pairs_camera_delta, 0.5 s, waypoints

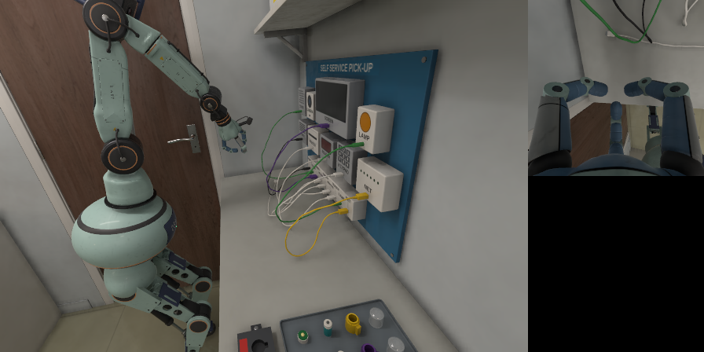R -96 -112 1032, 37 64 67, -40 76 -51, 27, tips 0 -21 133, 18 11 132, -18 11 133. Base. Camera 539, -9 -90 -42

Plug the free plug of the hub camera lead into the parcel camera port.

position x=-7 y=+62 z=+144 rotation rx=-5.8 ry=-20.5 rz=-1.7 grip=+1 index index_x=+0 index_y=+0 index_z=+0 middle middle_x=+0 middle_y=+0 middle_z=+0 | base forward=+0 left=+0 turn_left=+0.0
